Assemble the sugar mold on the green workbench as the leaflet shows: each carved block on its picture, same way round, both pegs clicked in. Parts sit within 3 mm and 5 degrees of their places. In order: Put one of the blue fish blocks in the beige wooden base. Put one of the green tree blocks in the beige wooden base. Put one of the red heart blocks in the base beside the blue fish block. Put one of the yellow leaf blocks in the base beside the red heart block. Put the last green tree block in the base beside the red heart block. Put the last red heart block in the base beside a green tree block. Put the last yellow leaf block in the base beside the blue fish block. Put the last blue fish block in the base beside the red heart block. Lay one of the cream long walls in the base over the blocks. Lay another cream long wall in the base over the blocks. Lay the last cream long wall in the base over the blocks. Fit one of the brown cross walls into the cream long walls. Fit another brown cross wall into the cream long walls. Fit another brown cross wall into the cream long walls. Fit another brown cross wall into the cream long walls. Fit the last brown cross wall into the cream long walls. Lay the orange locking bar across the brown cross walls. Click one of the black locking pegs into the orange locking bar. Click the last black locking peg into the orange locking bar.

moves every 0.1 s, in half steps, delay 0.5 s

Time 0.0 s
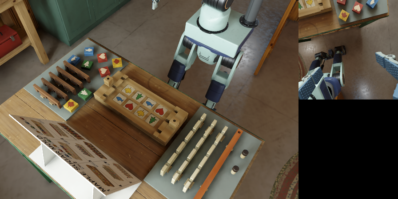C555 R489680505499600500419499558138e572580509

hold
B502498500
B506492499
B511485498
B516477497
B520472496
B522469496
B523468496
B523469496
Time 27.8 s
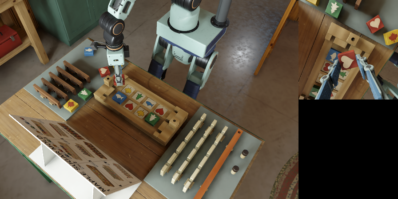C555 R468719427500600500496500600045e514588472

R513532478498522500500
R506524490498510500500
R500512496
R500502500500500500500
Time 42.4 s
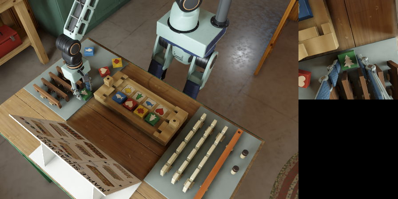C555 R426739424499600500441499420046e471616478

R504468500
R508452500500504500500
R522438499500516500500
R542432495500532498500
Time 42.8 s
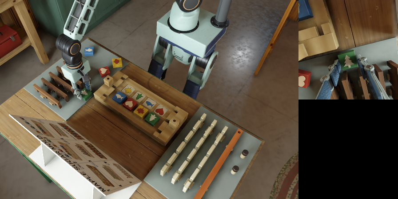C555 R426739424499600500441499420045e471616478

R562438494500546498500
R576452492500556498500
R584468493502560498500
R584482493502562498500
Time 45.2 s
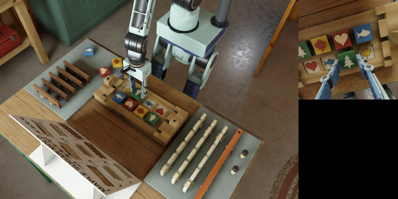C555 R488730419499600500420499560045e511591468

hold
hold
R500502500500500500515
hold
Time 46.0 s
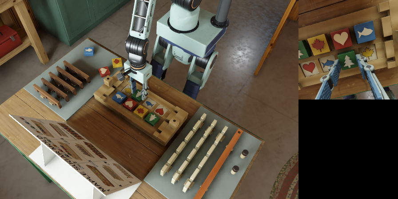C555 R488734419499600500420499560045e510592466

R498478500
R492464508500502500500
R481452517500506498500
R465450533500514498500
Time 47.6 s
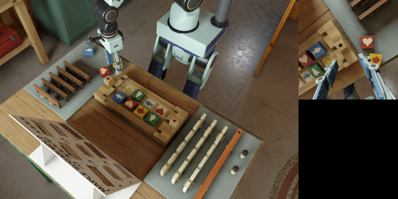C555 R461718444500600499444500583060e510586483

R494536504
R500518500
R502504500
hold
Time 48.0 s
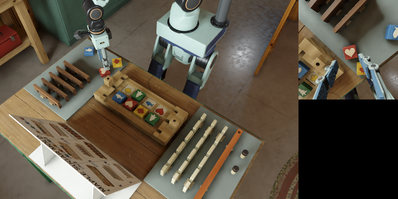C555 R446726457500600500460500591060e500590483

R500500500
R500502500
R502514500
R502526498
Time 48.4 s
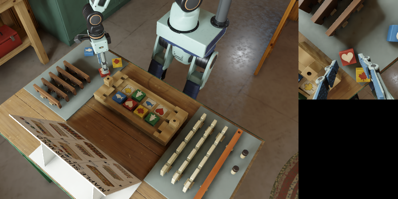C555 R445732458500600500461500592060e494594482

R502532498
R500530500
R500518502
R500506500
hold
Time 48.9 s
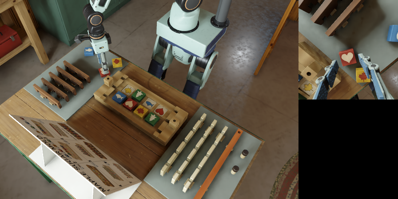C555 R445733458499600499461500592060e494594482

hold
R500500500500498500477
hold
R500500500500500500500
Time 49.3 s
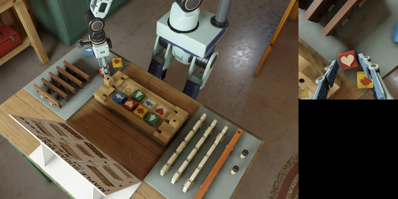C555 R445739457500600500461500592060e490597480

hold
hold
hold
R500498500
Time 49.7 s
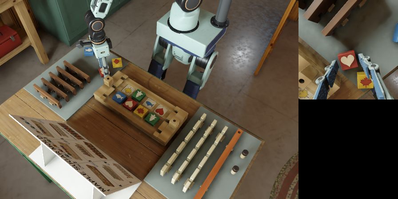C555 R445739457499600499461500592060e490597480

R500488500
R500474500
R500456500
R504442496
R521428483500496500500
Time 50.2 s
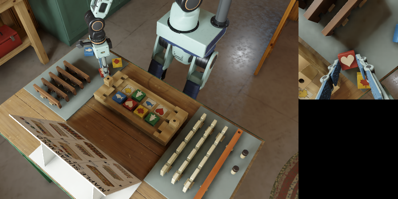C555 R445739457499600500460500592045e490597480

R539422465500490500500
R560438448502486500500
R574460436502484498500
R580478431500482498500
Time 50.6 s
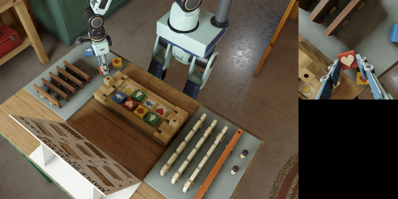C555 R445734457499600499460500592045e494594482

R580488431500480498500
R582498431500480498500
R582506431500482498500
R580510431498482500500
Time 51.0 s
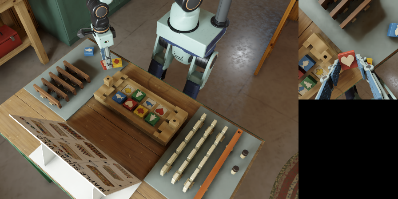C555 R451720452498600499456500590045e507587484

R580512431498482500500
R580518431498482498500
R578522430500482498500
R580528431500482500500
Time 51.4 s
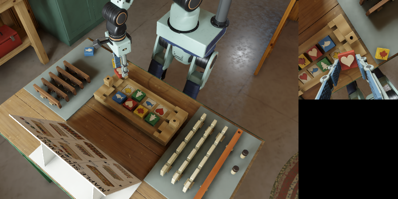C555 R472715435499600500442499582045e515585482

R576530434498482500500
R566532444498484500500
R553532454498488498500
R537530467498492498500
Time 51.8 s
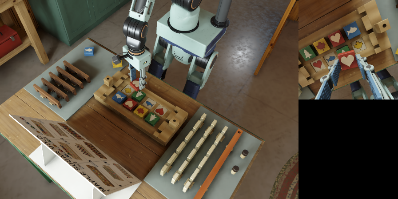C555 R489718420499600500432499573045e518586475

R523524481498494500500
R510514492
R502504498500500500500
hold
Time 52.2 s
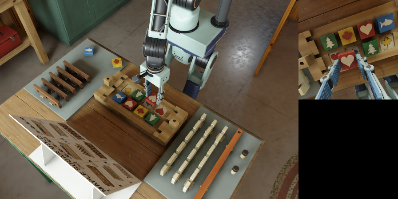C555 R506725406499600500423499563045e519590464

hold
R502508500
R504514500
R502514500
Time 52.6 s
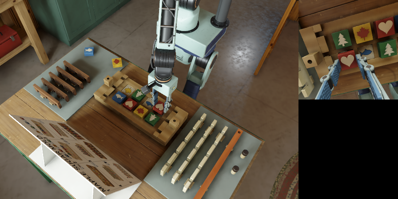C555 R512730401499600499420500560045e519593458

R500512500500498500500
R500510500
R500508500
hold
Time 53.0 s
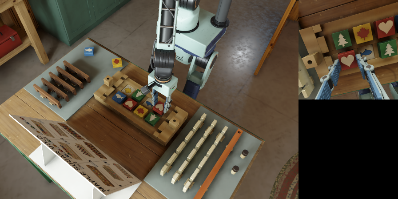C555 R512731401499600500420500560045e519594457

hold
hold
R500500500500500500515
hold
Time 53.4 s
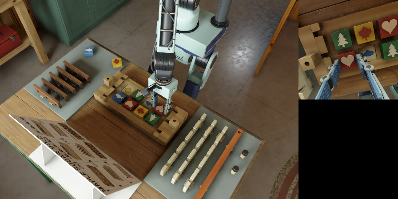C555 R512733401499600500419500559045e518595456

hold
hold
hold
hold
R500494500
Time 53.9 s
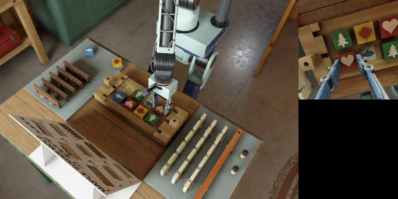C555 R512734401499600500419500559045e518595455

R500484500
R498472506500502500500e497486522
R489464516500506500500
R475464535500510500500
R458474557500516500500
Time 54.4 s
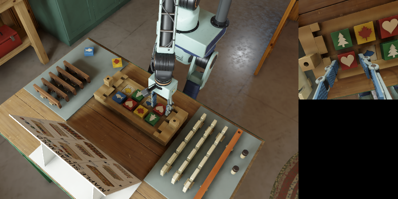C555 R512734401499600500419500559060e518595455

R446484574500522500500
R441490580500524498500
R443494578502524498500
R443498578502524500500
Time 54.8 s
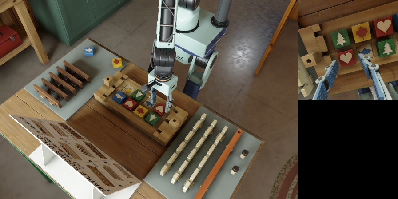C555 R511728402499600499421500561060e518592460

R443500578502524500500
R441502580500524500500
R441504582500524502500
R441504582502524502500
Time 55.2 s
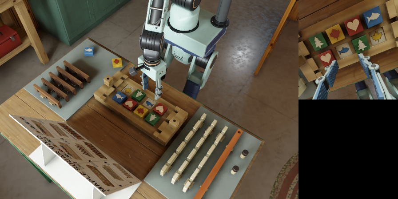C555 R500724417500600499431501572060e518587472

R443506578502522500500
R441508578502522500500
R441510578502524500500
R443514580502524500500
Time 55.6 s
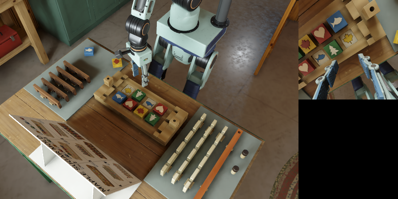C555 R489724432500600499443501582060e518585480

R446516574500522502500
R454518561500518502500
R464520547502514500500
R477522529502510500500
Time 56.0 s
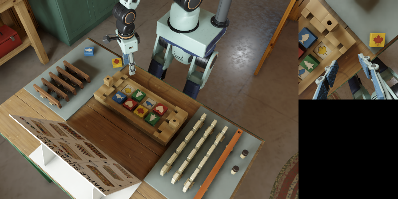C555 R475725452500600499460501592060e515584485

R487516516
R496506506
R500502502
hold
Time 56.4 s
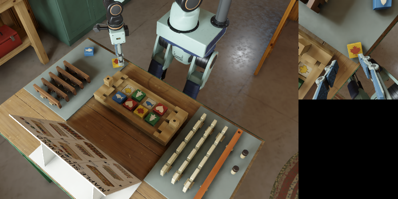C555 R463729468500600499476501597060e508586488

hold
R500512498
R500526500
R500532500
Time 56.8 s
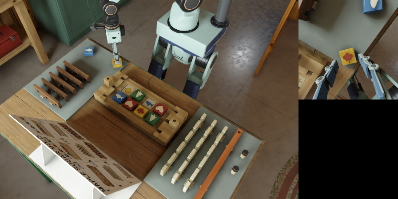C555 R460732473500600499481501598060e503588488

R500530500
R500518500
R500506500
hold
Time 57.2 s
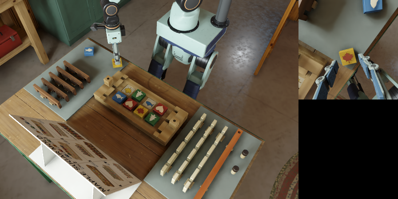C555 R460733473500600500480500598060e503588488

hold
R500500500500502500477
hold
hold
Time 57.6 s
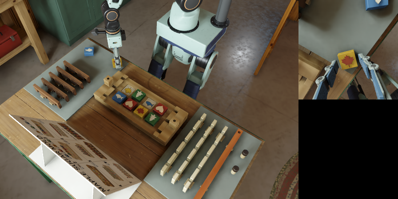C555 R460739472500600500480500598060e497591486

hold
hold
hold
R500498500
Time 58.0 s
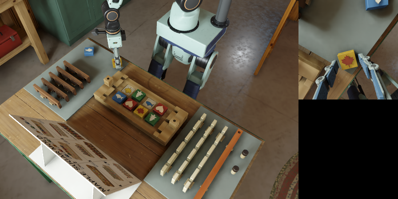C555 R460739473500600499481501598060e497591486

R500490500
R500476498500498500500
R504460488500494502500
R509448472500488500500
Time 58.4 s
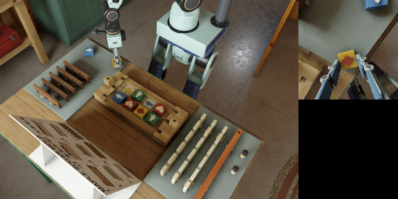C555 R460739473500600499481501598045e497591486

R520448447500474500500
R526456423500462500500
R533470407500456500500
R535484401500454498500
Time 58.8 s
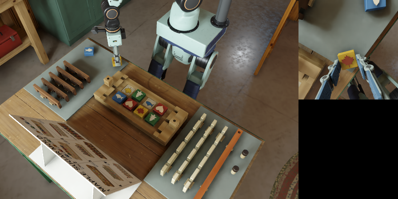C555 R460735472500600499480501598045e500590487

R537496397500452498500
R535506401498454500500
R531514413498458500500
R526522431498466500500
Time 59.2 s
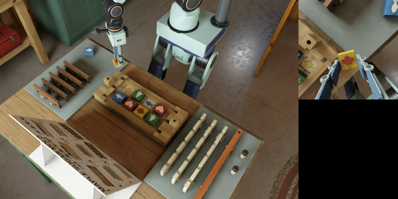C555 R465725459499600500459500591045e510585487

R518526453498478500500
R511526472498486500500
R502514488
R500504498
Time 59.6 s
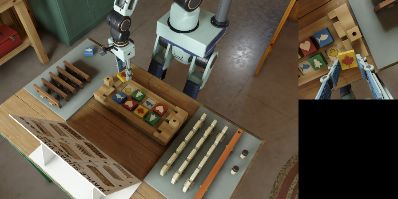C555 R473725437499600500430499571045e511587480

hold
hold
R500508500
R500514502
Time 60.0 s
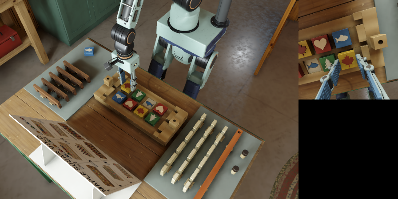C555 R476730428500600500420500560045e507590473

R500516502e488508496
R500512500e488506498
R500510500
R500506500
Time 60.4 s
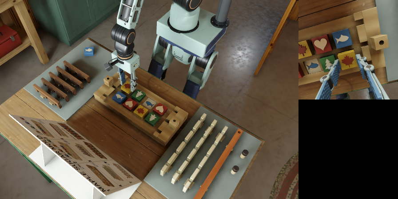C555 R476730428499600499420500560045e507590472

R500504500
hold
hold
R500502500500502500515
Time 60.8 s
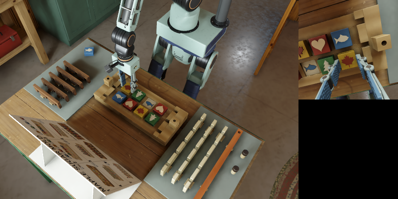C555 R476733428499600499420500560045e505592471

R500502500500502500505
hold
hold
R500494500
R500482500
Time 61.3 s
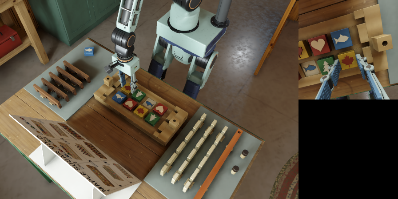C555 R476734428500600499420500560045e504592471

R498466502
R494448506500502500500
R479446525500508500500
R456456553500520500500
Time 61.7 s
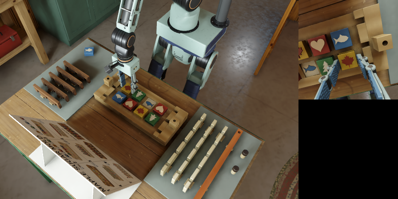C555 R476734428500600499420500560050e504592471

R438472574500530500500
R429484584500532498500
R427494586502532498500
R429498584502532500500
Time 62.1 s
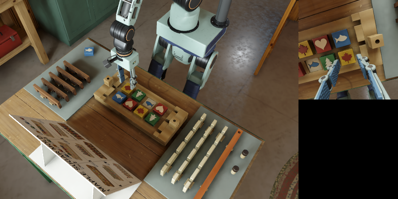C555 R475725429499600499421500561050e508589475

R429504584500532502500
R429506584500534502500
R429510584502532500500
R429514584502532500500
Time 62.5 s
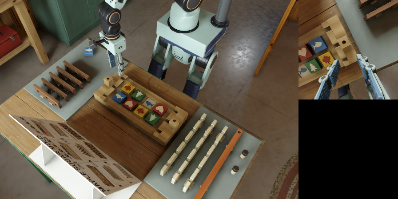C555 R461720445500600499436501577050e509586484

R429518584502532500500
R431522582500532500500
R436526576500530502500
R446530564502524502500
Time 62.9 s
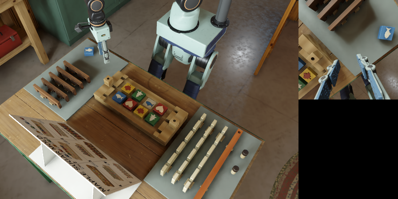C555 R446720464500600499457501590050e504588488

R461530545502518502500
R475532529502512502500
R488524514
R496510504500502502500
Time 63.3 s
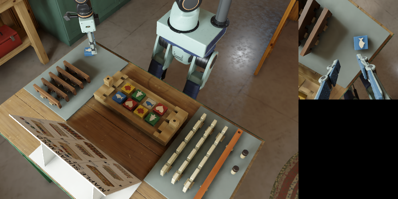C555 R430725482501600499481501598050e493592492

hold
hold
R500500500
R500502500500500500510
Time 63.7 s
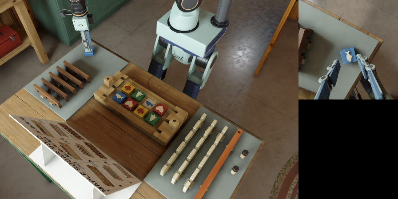C555 R423731491500600500492500600050e484598494

R500514500
R500526498
R500532498
R500530500500498500500
R502518500
